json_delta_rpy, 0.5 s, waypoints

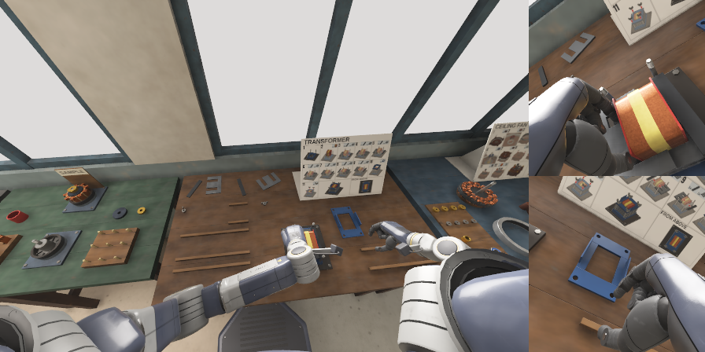R 309 -444 887, 1 18 -98, 100 -2 0, 24, tips 15 20 124, 15 74 125, 6 43 74, -10 41 66, -21 39 59. L 338 -161 868, 3 -14 -99, -100 -1 -3, 24, tips 16 -20 124, 15 -74 125, 7 -43 73, -10 -41 64, -22 -40 58. Base. Camera 109 -11 1543, 65 -7 -76, -10 -99 0

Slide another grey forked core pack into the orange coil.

{"right": {"position": {"x": -0.2, "y": 0.0, "z": 0.1}, "thumb": {"thumb_x": -0.6, "thumb_y": -0.1, "thumb_z": 0.0}, "index": {"index_x": -0.1, "index_y": -0.4, "index_z": 0.0}, "middle": {"middle_x": 0.0, "middle_y": 0.0, "middle_z": 0.1}, "ring": {"ring_x": -0.1, "ring_y": 0.3, "ring_z": 0.0}, "little": {"little_x": 0.3, "little_y": -0.1, "little_z": -0.4}}, "left": {"position": {"x": 0.8, "y": 20.2, "z": 8.9}, "rotation": {"roll": -3.0, "pitch": 1.4, "yaw": -0.9}, "thumb": {"thumb_x": 0.1, "thumb_y": 0.2, "thumb_z": 0.0}, "middle": {"middle_x": 0.0, "middle_y": -0.1, "middle_z": 0.2}, "ring": {"ring_x": 0.0, "ring_y": 0.9, "ring_z": 2.5}, "little": {"little_x": 0.3, "little_y": 0.2, "little_z": 0.6}}}
